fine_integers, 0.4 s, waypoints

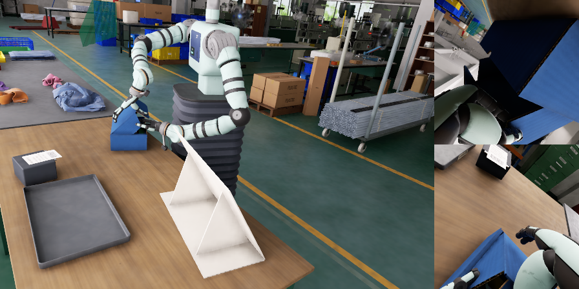R 384 154 944, -25 2 -97, 96 -7 -25, 81, tips 12 -31 89, 18 110 90, 4 110 91. L 359 168 932, 99 -4 15, 5 100 0, 0, tips 14 -30 104, 18 -38 104, 4 -40 103. Base. Camera 479 1553 1462, -32 -86 -40, -95 30 10
38435,15351,94449,-21548,-20016,2531,8060,1172,-3137,8856,1794,11026,8960,368,11043,9064,35932,16760,93206,331,14218,-365,0,1380,-2962,10393,1754,-3834,10413,440,-3980,10264,0,0,0

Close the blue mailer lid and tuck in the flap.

38744,15355,94137,-21906,-20317,2065,8060,1224,-3037,8957,1810,11051,9008,369,11100,9051,35807,16637,93384,372,14312,-307,0,1589,-6452,8302,1451,-1393,8761,422,-3124,9690,8,-13,-4
